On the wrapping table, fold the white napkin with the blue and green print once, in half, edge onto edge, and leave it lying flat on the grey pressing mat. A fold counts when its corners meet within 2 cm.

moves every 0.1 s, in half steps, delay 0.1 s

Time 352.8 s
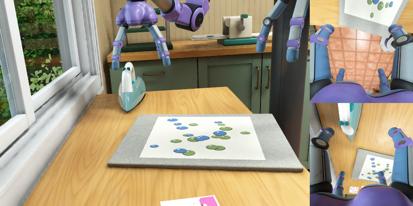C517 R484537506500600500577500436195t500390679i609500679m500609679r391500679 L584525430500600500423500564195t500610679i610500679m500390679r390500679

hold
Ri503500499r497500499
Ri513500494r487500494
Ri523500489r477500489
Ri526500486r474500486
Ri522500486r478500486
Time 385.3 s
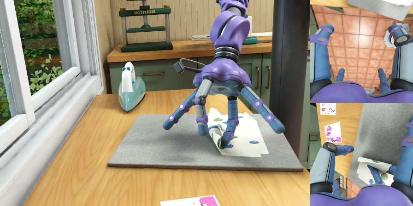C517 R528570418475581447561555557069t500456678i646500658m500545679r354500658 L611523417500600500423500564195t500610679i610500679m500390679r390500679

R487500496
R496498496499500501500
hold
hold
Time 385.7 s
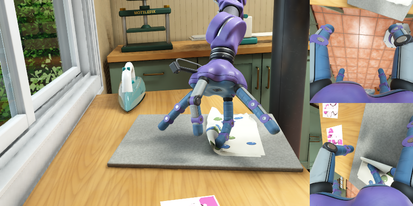C517 R525570417474580446560557556069t500456678i646500658m500545679r354500658 L611523417500600500423500564195t500610679i610500679m500390679r390500679

R504492499497500503500
R506484500494502503500
R497476500
R484474499499500501500
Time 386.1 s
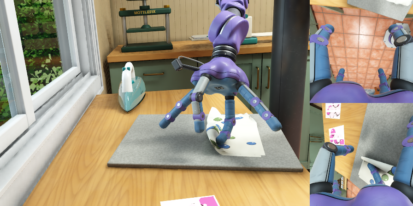C517 R526568417473579444559559555069t500456678i646500658m500545679r354500658 L611523417500600500423500564195t500610679i610500679m500390679r390500679

R476478499
R476490502
R476502499
R479516499
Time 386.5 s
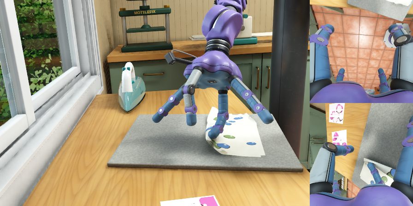C517 R521564417473578444559559555069t500456678i646500658m500545679r354500658 L611523417500600500423500564195t500610679i610500679m500390679r390500679

R483522500
R486520500
R489518500
R492514500
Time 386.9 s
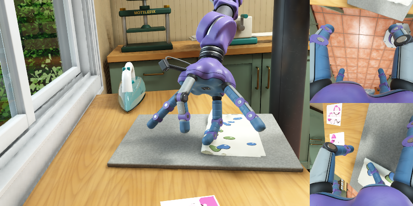C517 R518568417473578444559559555069t500456678i646500658m500545679r354500658 L611523417500600500423500564195t500610679i610500679m500390679r390500679

R497510500
R499500499
R501488501
R504476504
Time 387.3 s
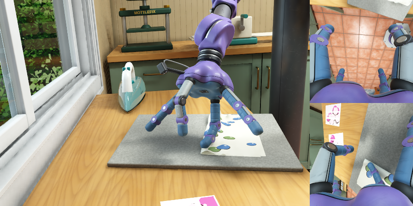C517 R517569417473578444559559555069t500456678i646500658m500545679r354500658 L611523417500600500423500564195t500610679i610500679m500390679r390500679

R513470510
R516468512
R512480511
hold
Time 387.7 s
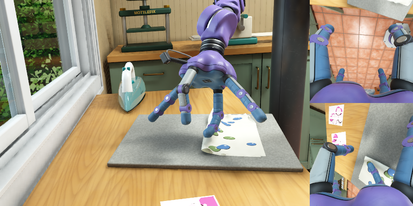C517 R520563419473578444559559555069t500456678i646500658m500545679r354500658 L611523417500600500423500564195t500610679i610500679m500390679r390500679

hold
hold
R506494511506504497500
R510488524511510494500
R519482535515514490500
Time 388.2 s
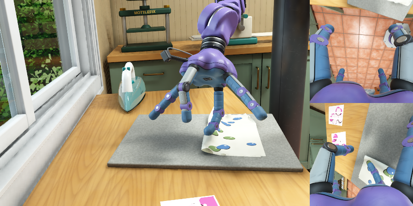C517 R520562420473579446560558555069t500456678i646500658m500545679r354500658 L611523417500600500423500564195t500610679i610500679m500390679r390500679

R522482543520518488500
R524484550522518488500
R524486556524520487500
R522492560522522485500
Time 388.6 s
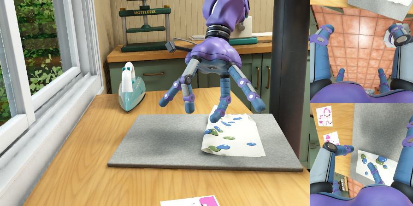C517 R524559429474587459570546554069t500456678i646500658m500545679r354500658 L611523417500600500423500564195t500610679i610500679m500390679r390500679

R522498566521522484500
R524502570519522483500
R523506572519522483500
R518508565520520485500
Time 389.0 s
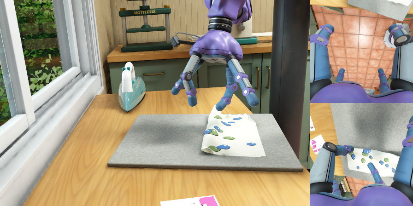C517 R529558444479595475583531547070t500456678i646500658m500545679r354500658 L611523417500600500423500564195t500610679i610500679m500390679r390500679

R515510556517516488500
R512508542513512490500
R509508534510510493500
R505504518507506496500
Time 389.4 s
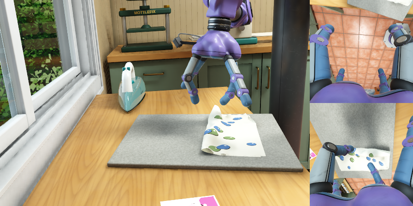C517 R532560456485598487590519539070t500456678i646500658m500545679r354500658 L611523417500600500423500564195t500610679i610500679m500390679r390500679

hold
hold
R498510520504504493500
R498520540505506486500
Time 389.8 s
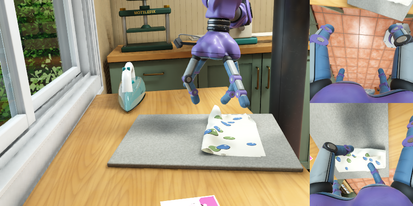C517 R533560459487599491592516537070t500456678i646500658m500545679r354500658 L611523417500600500423500564195t500610679i610500679m500390679r390500679

R494528547
R494530541501502496500
R489530528
R482528516
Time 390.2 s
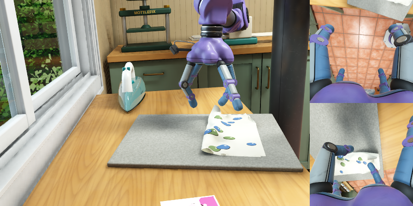C517 R532566468493599493593509534070t500456678i646500658m500545679r354500658 L611523417500600500424500564195t500610679i610500679m500390679r390500679

R479524507
R479520505
R477518503
R479520505
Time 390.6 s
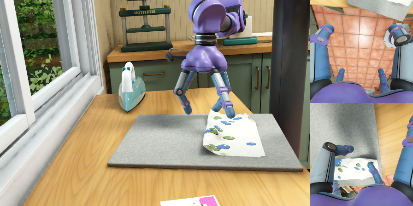C517 R528571470493600493594509534070t500456678i646500658m500545679r354500658 L611523417500600500423500564195t500610679i610500679m500390679r390500679

R483518503
R487516502
hold
R499500501
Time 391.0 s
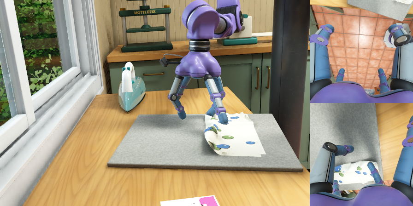C517 R525575471493600493594509534070t500456678i646500658m500545679r354500658 L611523417500600500423500564195t500610679i610500679m500390679r390500679

R500486500
R501472496
R504458482
R505454472
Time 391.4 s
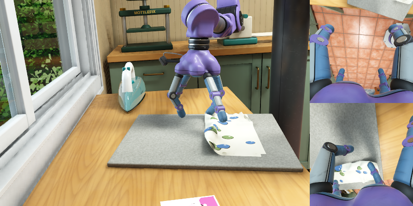C517 R524572470493600493594509534070t500456678i646500658m500545679r354500658 L611523417500600500424500564195t500610679i610500679m500390679r390500679

R504468479
hold
hold
hold
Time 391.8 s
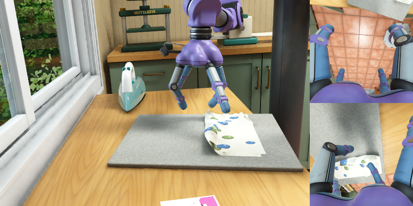C517 R525566467493600493594509534070t500456678i646500658m500545679r354500658 L611523417500600500423500564195t500610679i610500679m500390679r390500679

R501500496501492499500t500487500m500512500
R504500493501484499500t500476500m500524500
R504500490503476500500t500468501m500534500
R505502489503470500500t500468500m500538500
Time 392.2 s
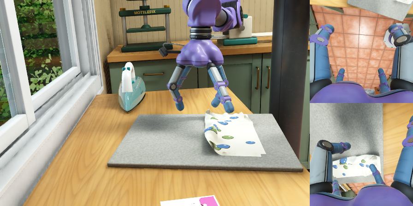C517 R526566466494600494591508542102t500438679i646500658m500560679r354500658 L611523417500600500423500564195t500610679i610500679m500390679r390500679

R505500486501466499500t500468500m500534500
R505500486501466499500m500522499
R505500486503466500500t500490499
R508500486503464500500t500496499
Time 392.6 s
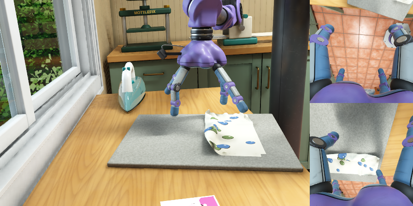C517 R527566463496600495577507563176t500402679i646500658m500598679r354500658 L611523417500600500423500564195t500610679i610500679m500390679r390500679

R508498486501464499500t500498500
R505500486501466499500
R504500484501466501500
R505500486503466500500
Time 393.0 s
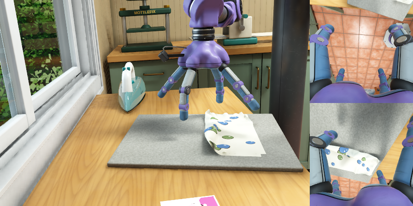C517 R528566460498600496558505581180t500400679i646500658m500599679r354500658 L611523417500600500423500564195t500610679i610500679m500390679r390500679

R507500487501466499500
R505500486501466499500
R505500486503464500500
R505498486503466500500
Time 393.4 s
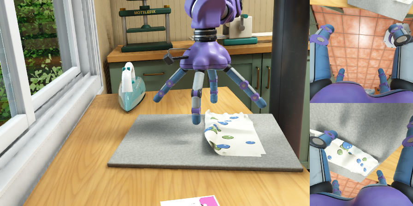C517 R530566456499600497535503594180t500400679i646500658m500599679r354500658 L611523417500600500424500564195t500610679i610500679m500390679r390500679

R505500489501470499500
R504500490500474500500
R503500491500480500500
R503500494500486500500
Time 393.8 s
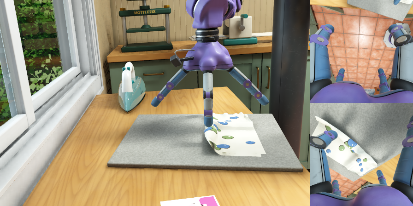C517 R531566454500600498513502599180t500400679i646500658m500599679r354500658 L611523417500600500423500564195t500610679i610500679m500390679r390500679

R501502496500492500500
R501500499
hold
hold
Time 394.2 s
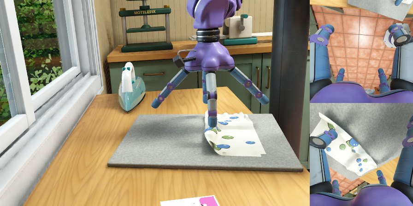C517 R531566454500600498508502600180t500400679i646500658m500599679r354500658 L611523417500600500423500564195t500610679i610500679m500390679r390500679

R497512500503502500500
R497522500
R494522500500504500500
R494520500
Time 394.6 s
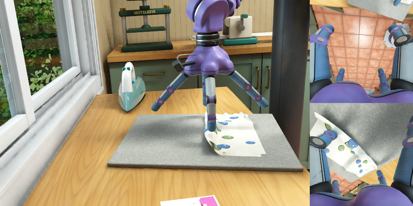C517 R531569454500600500509500600180t500400679i646500658m500599679r354500658 L611523417500600500423500564195t500610679i610500679m500390679r390500679

R493518499500506500500
R494518497500508500500
R494518494500508500500
R496518493500508500500
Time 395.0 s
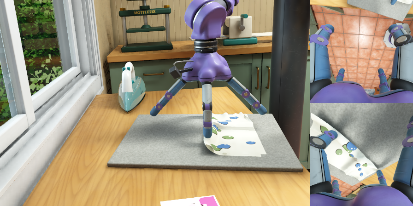C517 R529573453500600500514500599180t500400679i646500658m500599679r354500658 L611523417500600500423500564195t500610679i610500679m500390679r390500679

R497512492499508501500
R499510496499506501500
R501508499499504499500
R500506497
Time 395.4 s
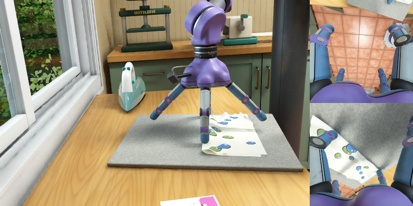C517 R529576452500600500519500598180t500400679i646500658m500599679r354500658 L611523417500600500423500564195t500610679i610500679m500390679r390500679

R500504500500500500500
hold
hold
hold
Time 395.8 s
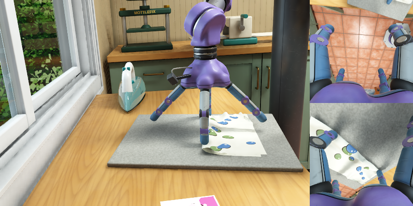C517 R529576452500600500519500598180t500400679i646500658m500599679r354500658 L611523417500600500423500564195t500610679i610500679m500390679r390500679

R499500499
R497500500500502500500
R494500500500504500500
R496500501500506500500
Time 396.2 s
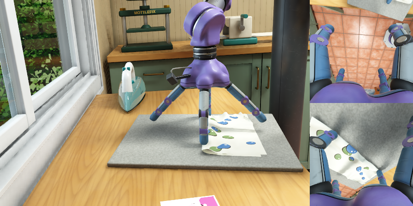C517 R529576452500600500520500598180t500400679i646500658m500599679r354500658 L611523417500600500423500564195t500610679i610500679m500390679r390500679

R496498499
R499502501500504500500
hold
hold
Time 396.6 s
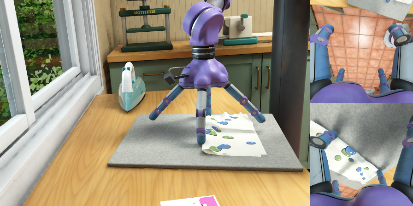C517 R528576452500600500524500597180t500400679i646500658m500599679r354500658 L611523417500600500423500564195t500610679i610500679m500390679r390500679

hold
hold
R499490499
R497480500
R497468503
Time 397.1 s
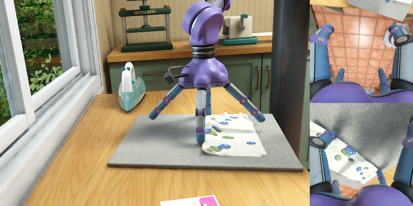C517 R528575452500600500524500597180t500400679i646500658m500599679r354500658 L611523417500600500423500564195t500610679i610500679m500390679r390500679

R496460507
R488446513
R476436522
R461432529
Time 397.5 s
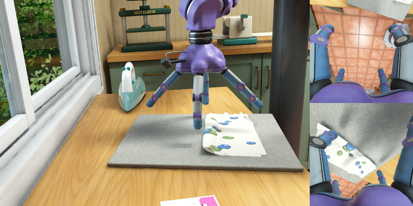C517 R526565454500600499524501597180t500400679i646500658m500599679r354500658 L611523417500600500423500564195t500610679i610500679m500390679r390500679

R448438536
R447450538
R453460535
R462472528
